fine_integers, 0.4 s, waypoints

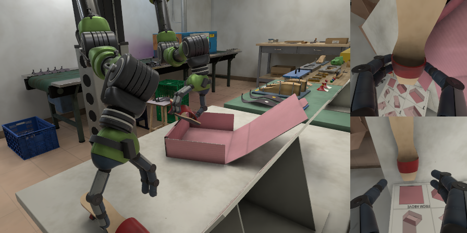R 625 -573 906, 14 -1 -99, 5 100 0, 92, tips 0 -55 145, 12 55 147, -12 54 147. L 487 -159 937, -9 -59 -80, 46 69 -56, 59, tips 0 38 145, 12 -39 147, -12 -37 146. Base. Camera 924 -817 1213, -56 76 -34, 81 58 -4
62483,-57274,90633,730,29982,-51,9231,0,-5494,14540,1152,5464,14663,-1151,5430,14664,48742,-15870,93727,7414,28303,-9608,5876,0,3786,14461,1151,-3880,14656,-1152,-3720,14641,0,0,0

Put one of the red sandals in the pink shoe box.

62467,-57246,90650,730,29983,-52,9245,0,-5519,14537,1151,5460,14682,-1151,5501,14641,49359,-15231,93720,10203,28162,-6995,4386,0,272,13447,1152,-903,13943,-1151,-706,13846,-2,-2,-3
